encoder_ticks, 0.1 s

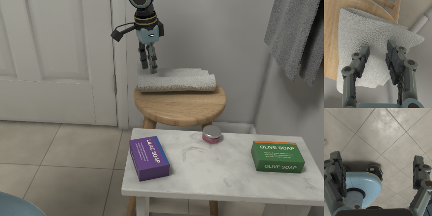R joints 51 0 44 0 -90 0, 628 -242 633, -1 0 -100, 0 -100 0, 104. L joints -63 64 74 96 -14 34, -15 685 514, 3 12 -99, -93 36 1, 30. Torso joints 314. Camera 645 97 955, -60 58 -56, 68 73 4
2633,2049,2549,2050,1029,2046,104,1336,2778,2885,3138,1887,2431,30,314

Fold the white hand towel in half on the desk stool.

2635,2049,2545,2050,1032,2047,104,1341,2776,2882,3138,1883,2428,30,314
